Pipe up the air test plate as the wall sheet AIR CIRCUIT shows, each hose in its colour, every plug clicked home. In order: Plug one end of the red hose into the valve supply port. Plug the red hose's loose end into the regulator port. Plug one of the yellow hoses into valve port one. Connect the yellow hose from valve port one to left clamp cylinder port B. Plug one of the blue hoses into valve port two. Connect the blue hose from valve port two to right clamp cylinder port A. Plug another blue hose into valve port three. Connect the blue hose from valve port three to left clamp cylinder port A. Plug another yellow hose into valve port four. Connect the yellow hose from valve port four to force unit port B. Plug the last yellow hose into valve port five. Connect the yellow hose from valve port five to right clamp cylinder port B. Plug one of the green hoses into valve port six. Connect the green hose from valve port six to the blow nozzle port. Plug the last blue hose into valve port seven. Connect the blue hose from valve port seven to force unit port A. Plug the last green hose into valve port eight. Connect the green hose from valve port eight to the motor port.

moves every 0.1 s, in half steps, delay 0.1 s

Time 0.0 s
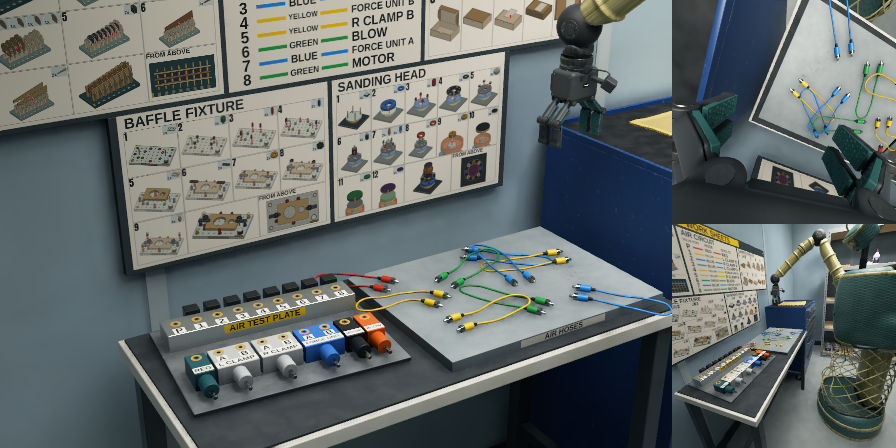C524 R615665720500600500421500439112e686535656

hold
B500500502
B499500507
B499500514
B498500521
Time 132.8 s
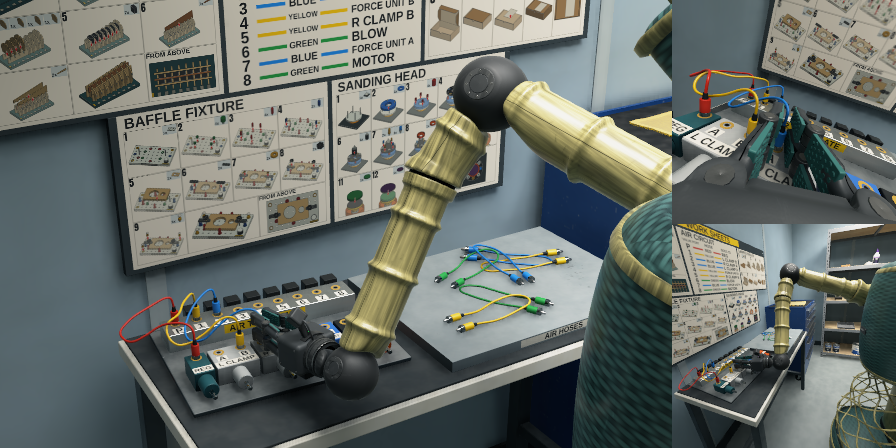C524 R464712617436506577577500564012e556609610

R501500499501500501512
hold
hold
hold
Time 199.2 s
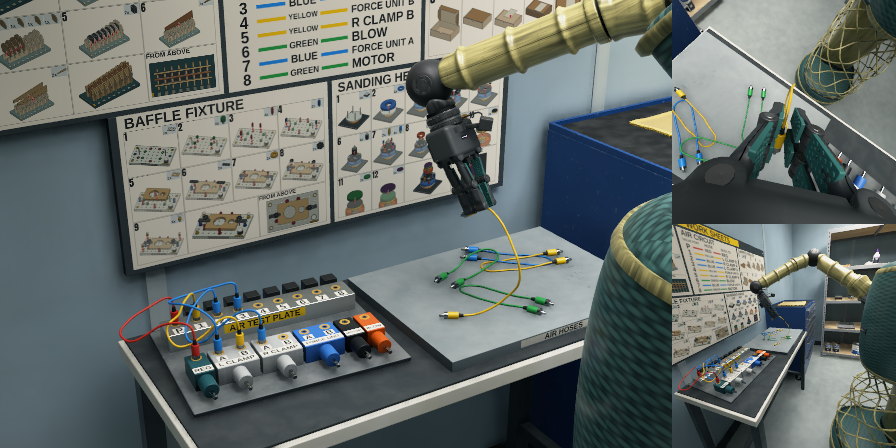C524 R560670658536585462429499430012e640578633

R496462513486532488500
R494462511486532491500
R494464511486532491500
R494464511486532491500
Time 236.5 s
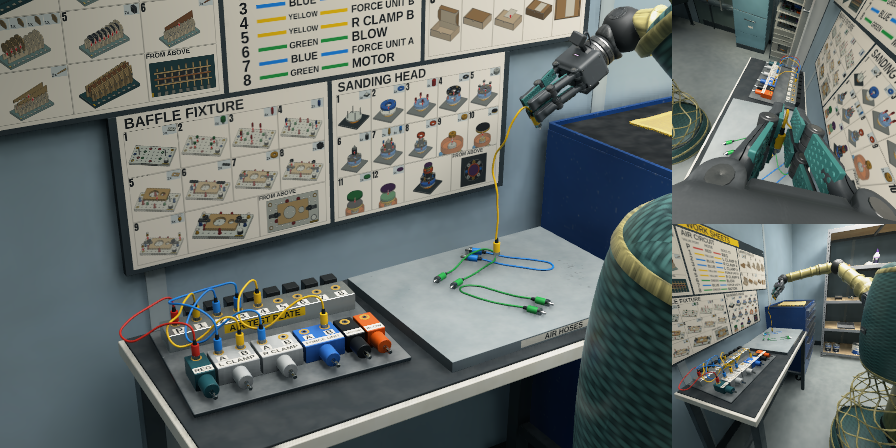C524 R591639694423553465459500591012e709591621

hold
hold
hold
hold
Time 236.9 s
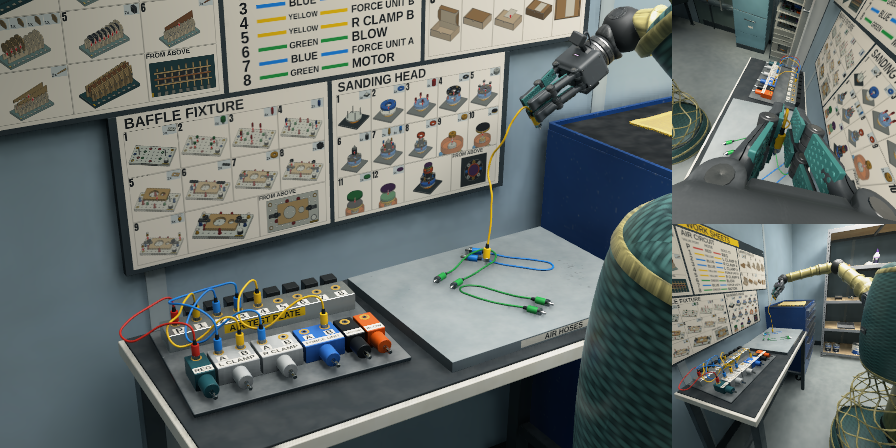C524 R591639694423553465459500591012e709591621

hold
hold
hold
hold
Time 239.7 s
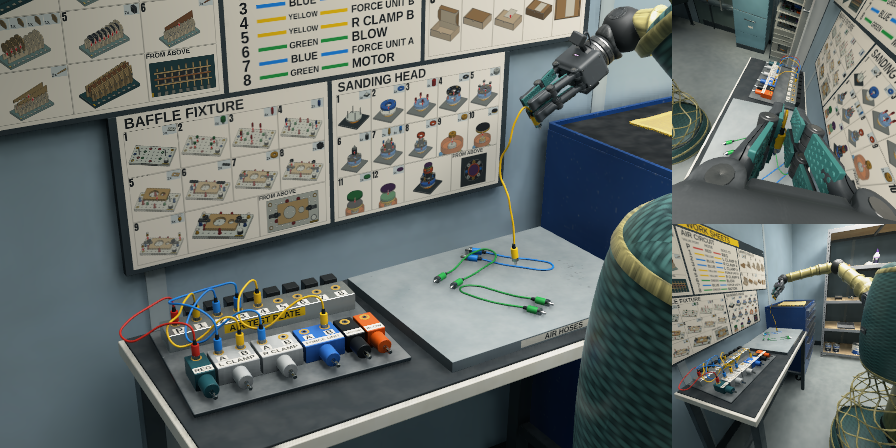C524 R591639694423553465459500591012e709591621

hold
hold
hold
hold
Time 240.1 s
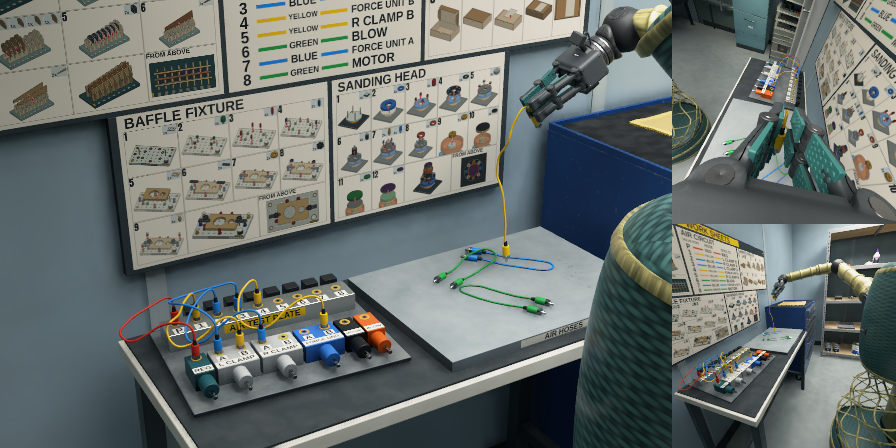C524 R591639694423553465459500591012e709591621

hold
hold
hold
hold
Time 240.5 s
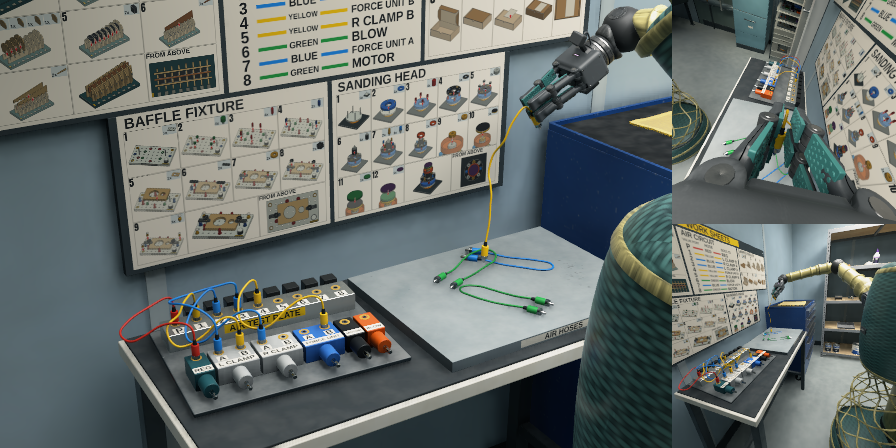C524 R591639694423553465459500591012e709591621

hold
hold
hold
hold
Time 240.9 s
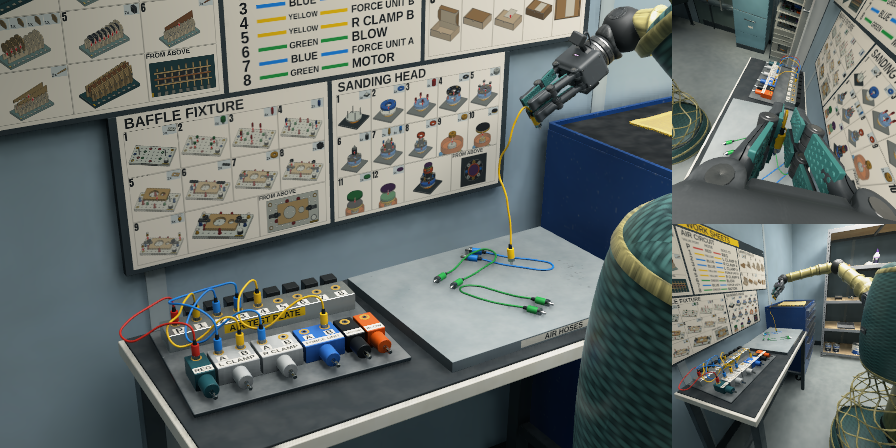C524 R591639694423553465459500591012e709591621

hold
hold
hold
hold
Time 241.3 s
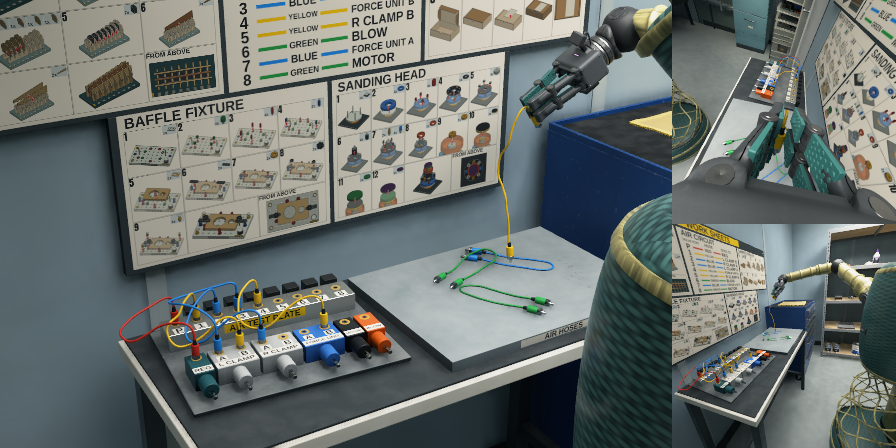C524 R591639694423553465459500591012e709591621

hold
hold
hold
hold
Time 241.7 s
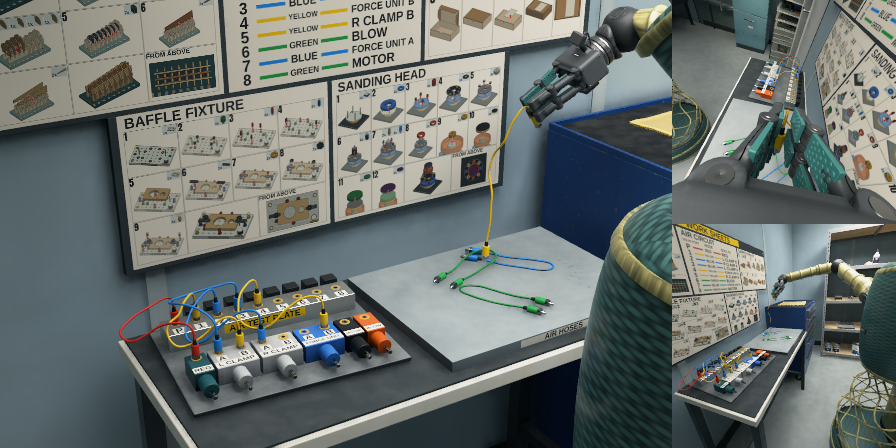C524 R591639694423553465459500591012e709591621

hold
hold
hold
hold
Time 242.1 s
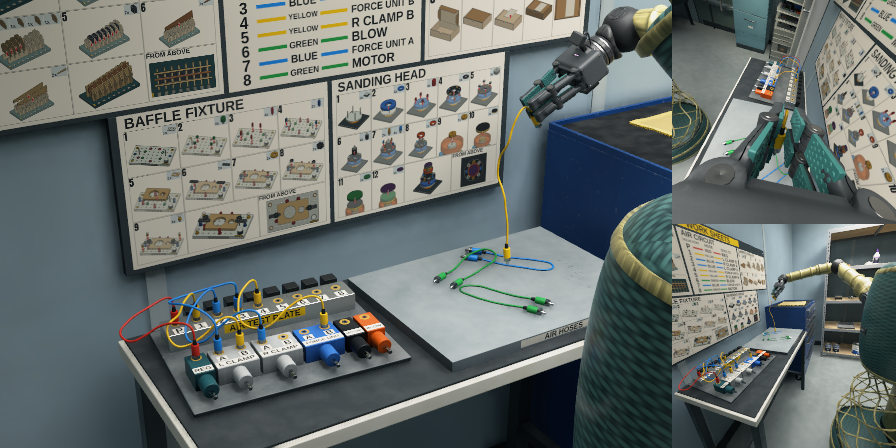C524 R591639694423553465459500591012e709591621

hold
hold
hold
hold
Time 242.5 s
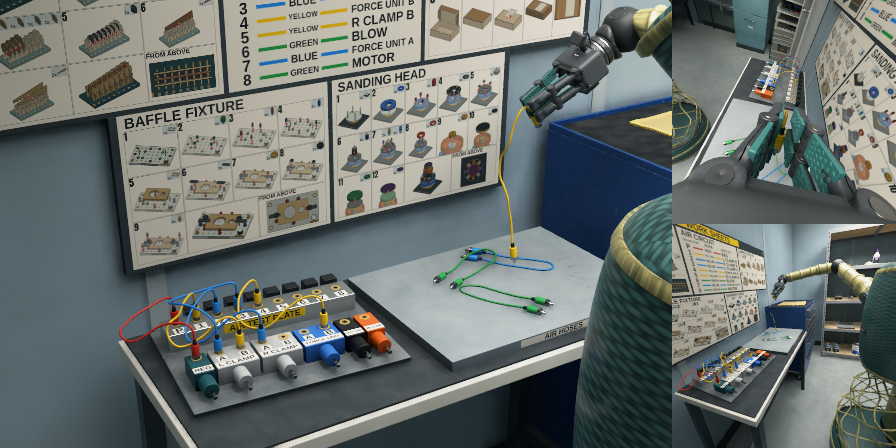C524 R591639694423553465459500591012e709591621

hold
hold
hold
hold
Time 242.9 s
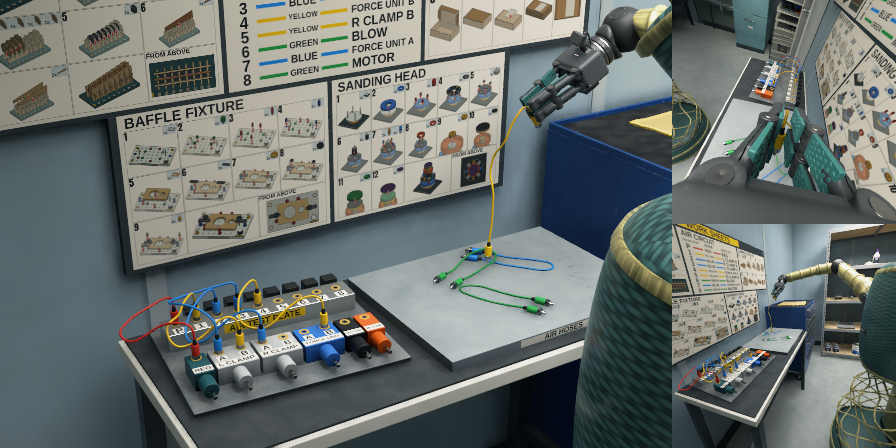C524 R591639694423553465459500591012e709591621

hold
hold
hold
hold
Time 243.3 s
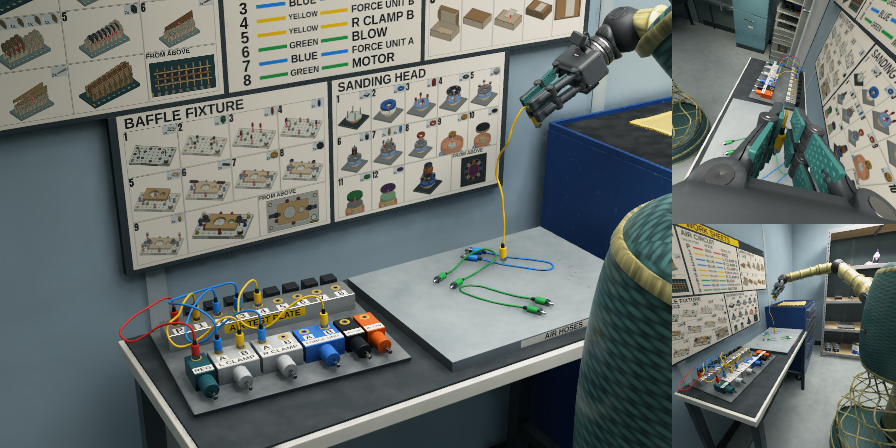C524 R591639694423553465459500591012e709591621

R494498497
R489498494500500503500
R479496490499500504500
R472496485497500506500
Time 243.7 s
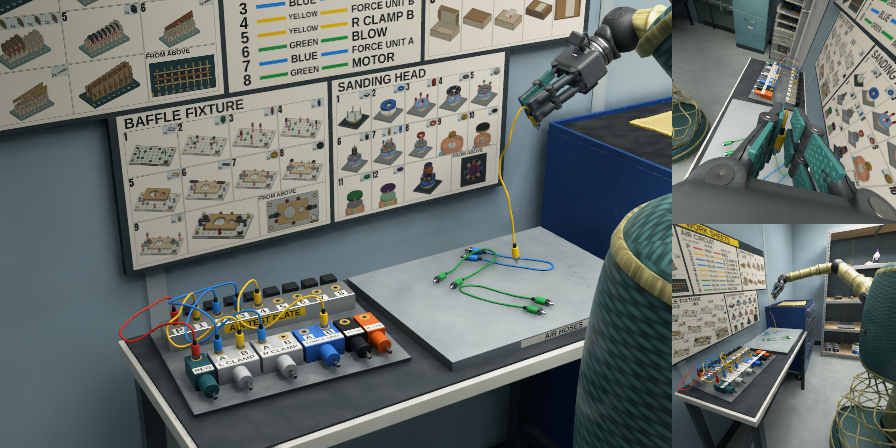C524 R590639694422552465459500591012e709591622

R461496482497500508500
R451498478496500510500
R442498475496500513500
R434496469493500515500e490516515
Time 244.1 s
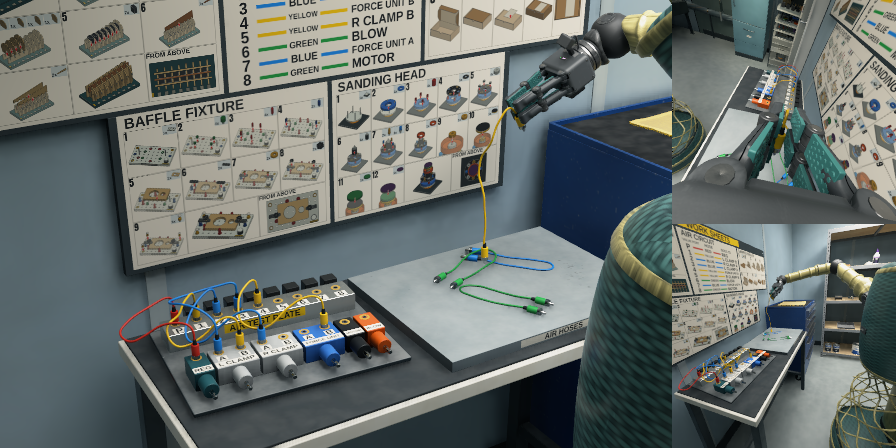C524 R581639690419546463458500591012e706592624

R423498463491502517500e485520520
R416498462493502518500e480520522
R412500460493500518500e473520526
R409500460493500518500
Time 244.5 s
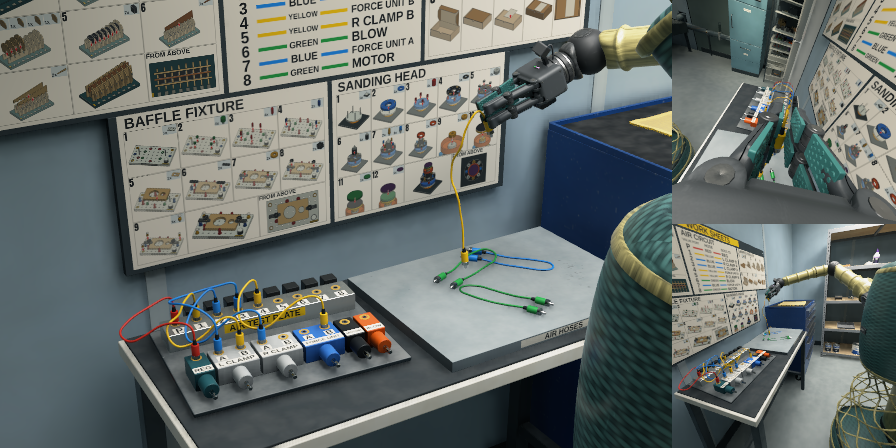C524 R563639682415534461458500591012e701596629

R407502459493502518500
R407502459493502518500
R412504460493502518500
R417506463493502515500
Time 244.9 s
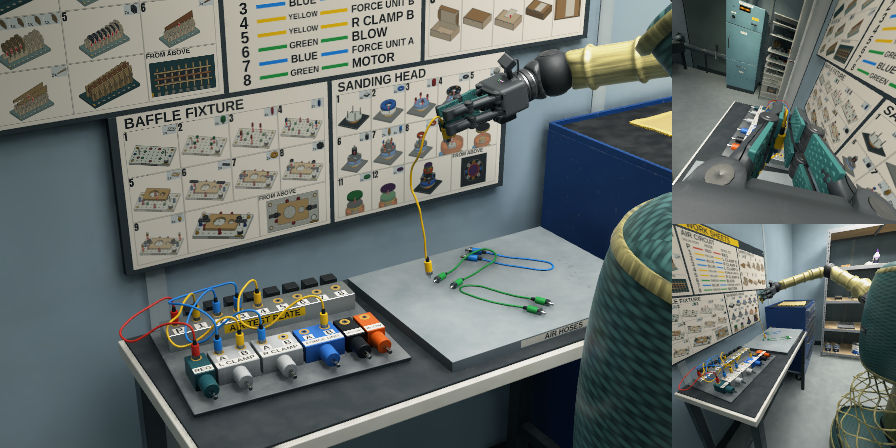C524 R544639673411521459458500591012e692599635

R426508466496500513500
R434506469496500510500
R443504472496500510500
R452504476497502508500
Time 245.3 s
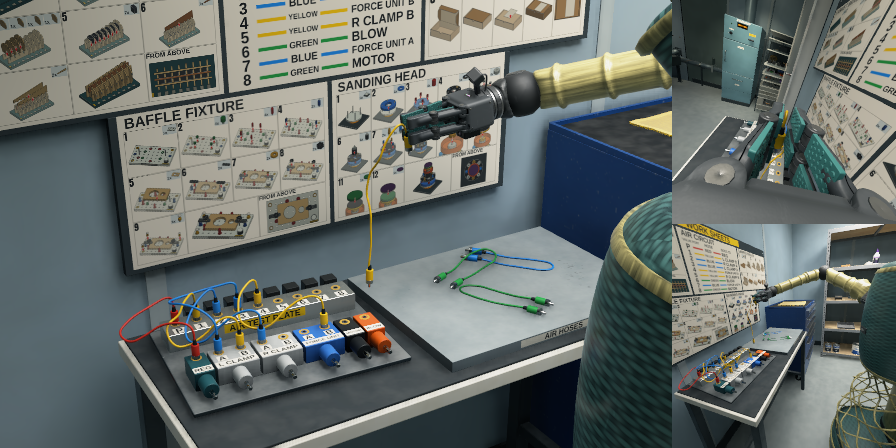C524 R528641666410511458458500591012e683603639

R464506482
R471504487499500504500
R480502491e489514508
R489502494
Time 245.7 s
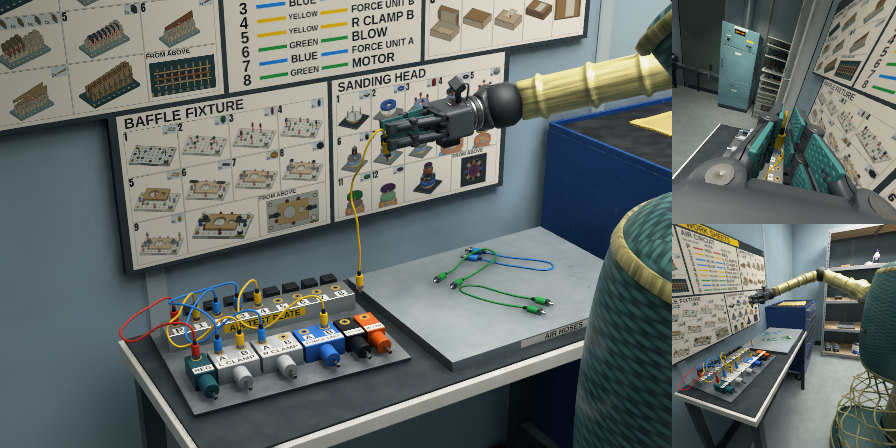C524 R520642663409507458458500591012e679605642

hold
hold
hold
hold
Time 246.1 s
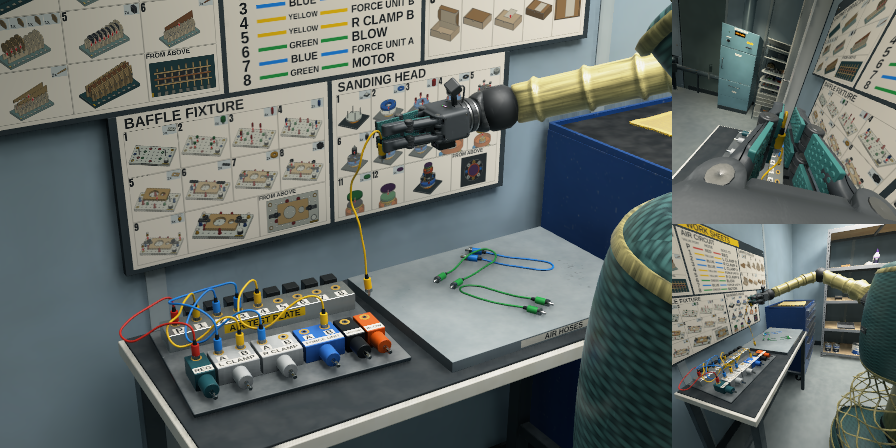C524 R520642663409507459458500591012e678606642

hold
hold
hold
hold
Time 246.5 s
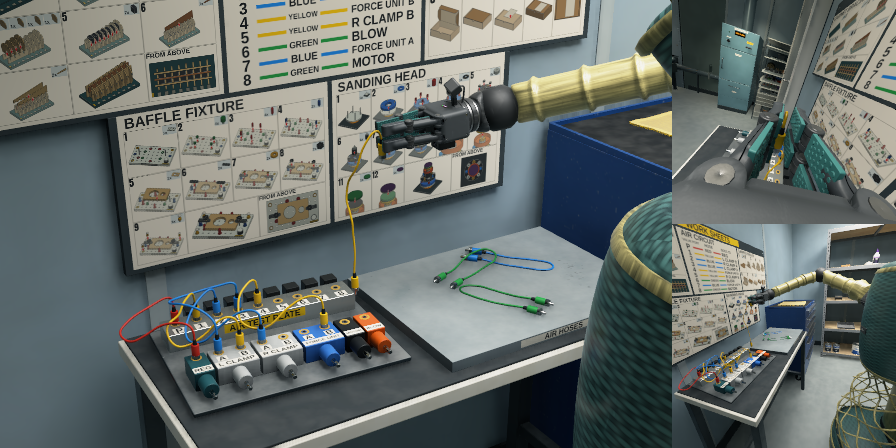C524 R520642663409507459458500591012e678606642

hold
hold
hold
hold
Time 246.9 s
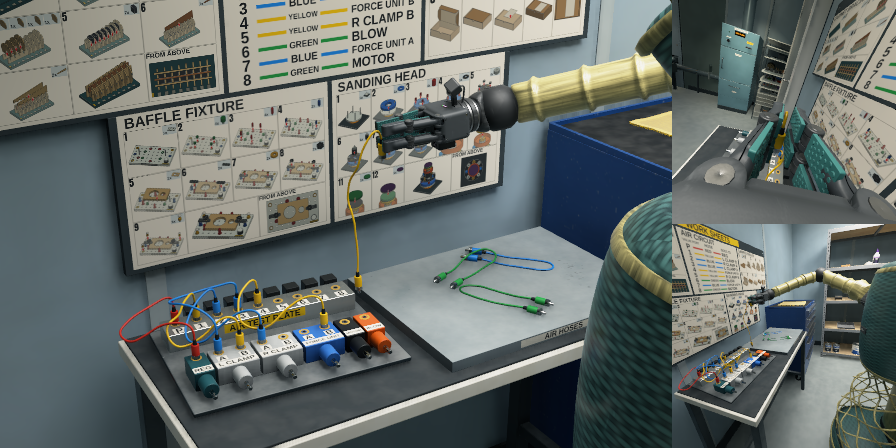C524 R520642663409507459458500591012e678606642

hold
hold
hold
hold
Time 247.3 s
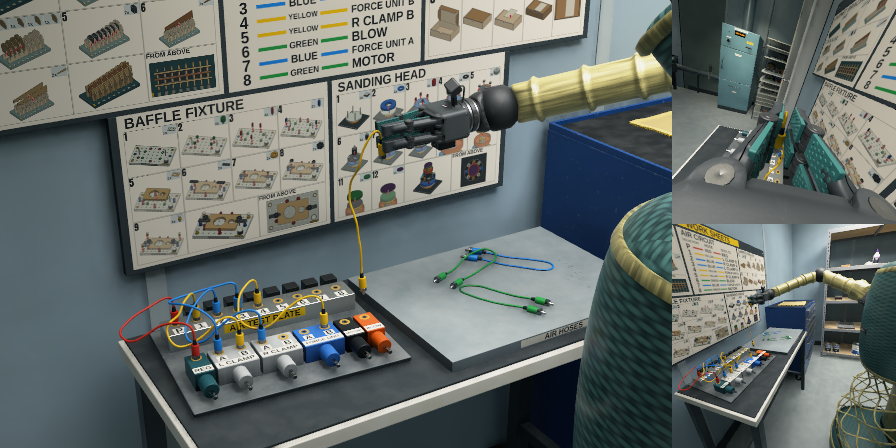C524 R520642663409507459458500591012e678606642

hold
hold
R501504496
R504510493
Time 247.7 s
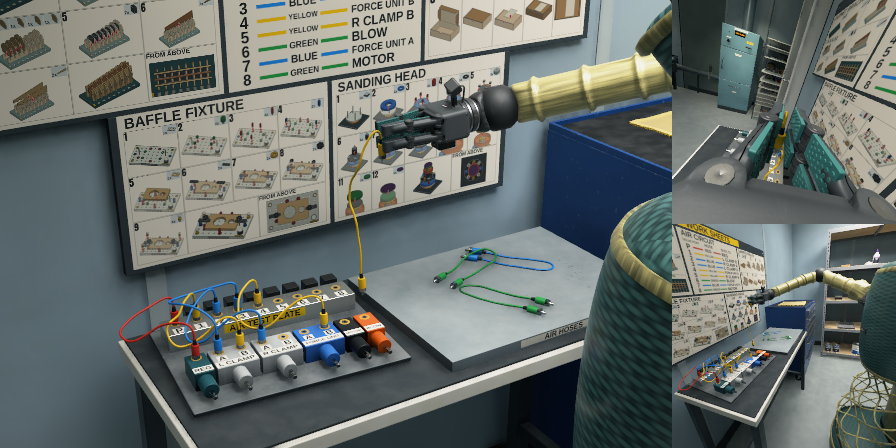C524 R520642663409507459458500591012e679606642

R506522492
R503534492
R493546490
R485554487
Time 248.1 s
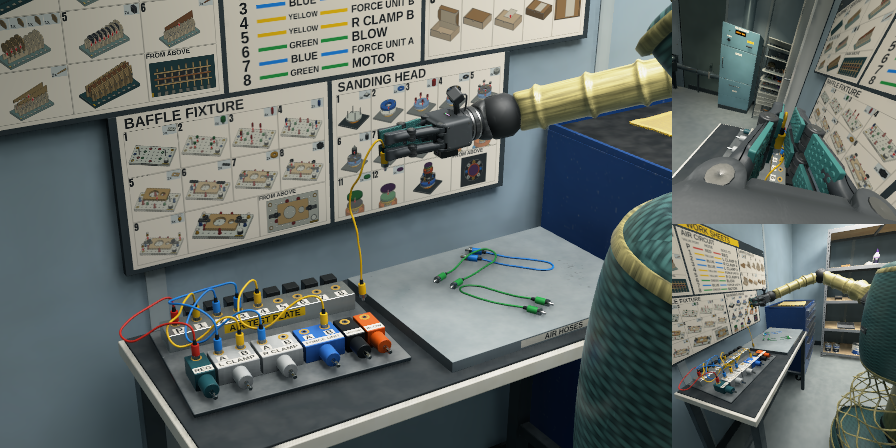C524 R520648661409507459459500591012e679609643

R472556480
R460552472
R446550464
R436548459
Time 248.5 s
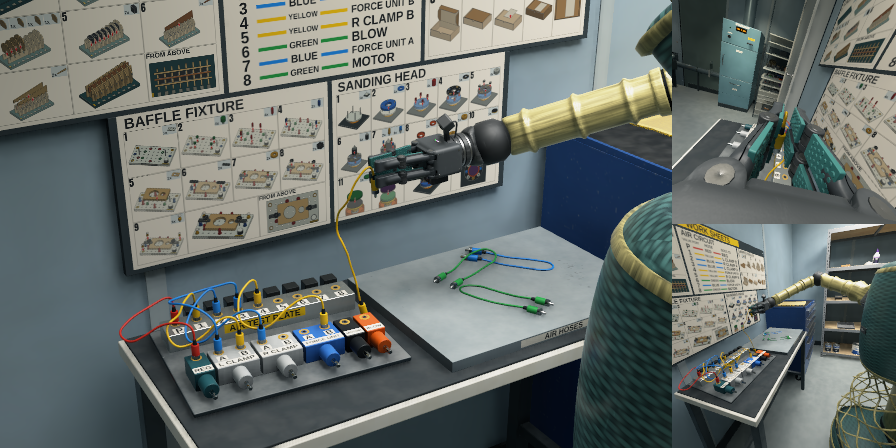C524 R513660657409507458458500591012e671615646

R427546459
R423546460
R422550462
R421554465
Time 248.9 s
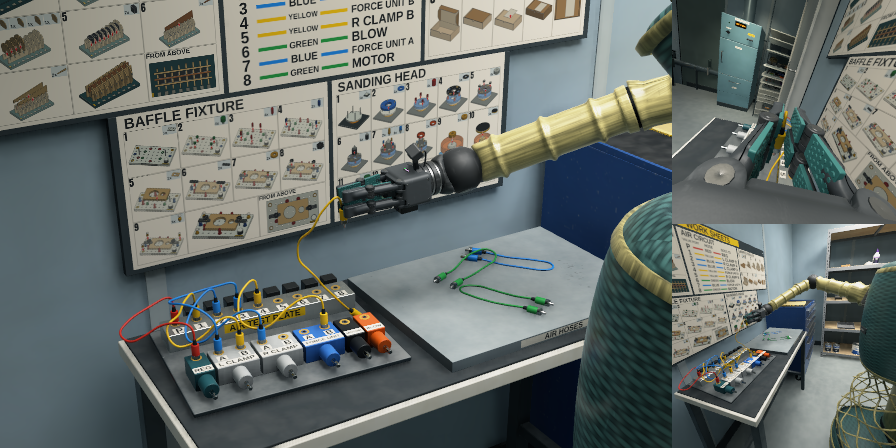C524 R497670648410507458458500591012e656621650

R424556473
R427558484e429554510
R433560503
R443562519
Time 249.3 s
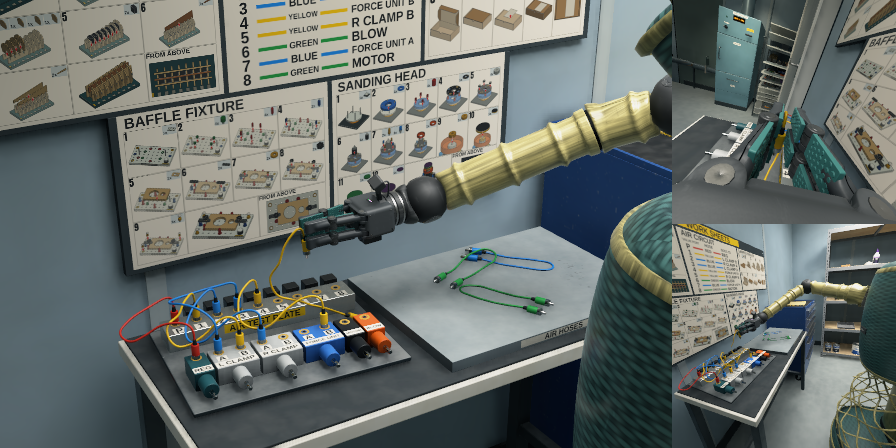C524 R481683643410507458458500591012e640632652

R454562536
R464560546
R474556548
R482550542
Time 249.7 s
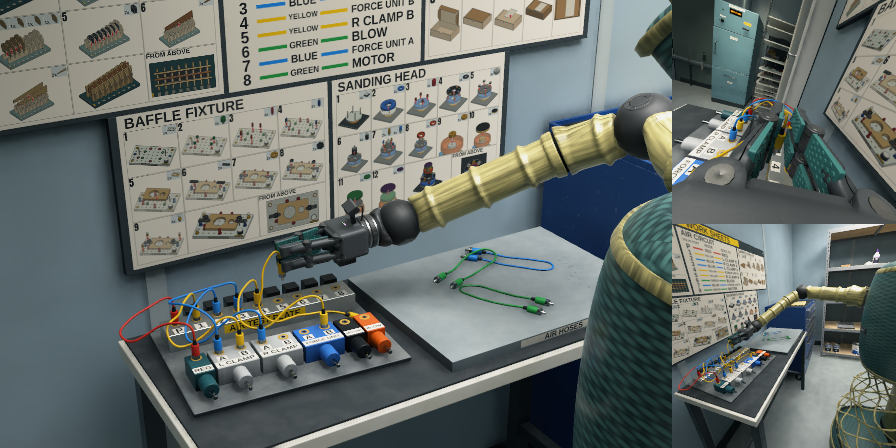C524 R471696651410507458458500591012e628640652

R489540532
R495530521
R498518513
R498510507
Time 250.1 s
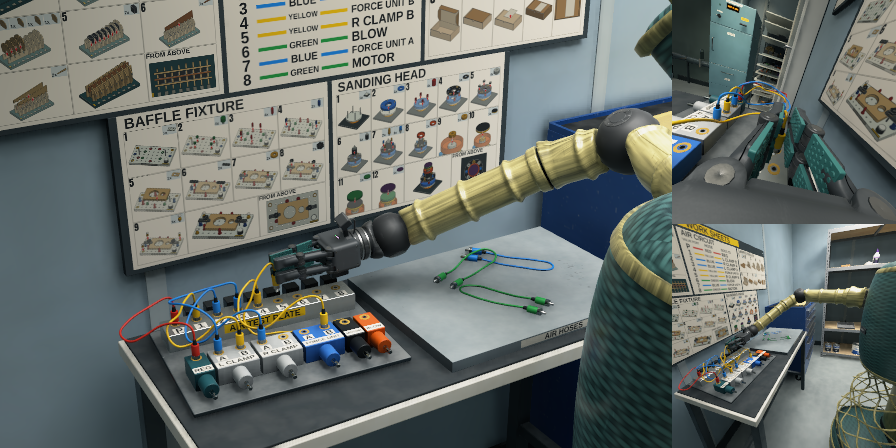C524 R469705658409507458458500591012e624645651

hold
hold
hold
hold
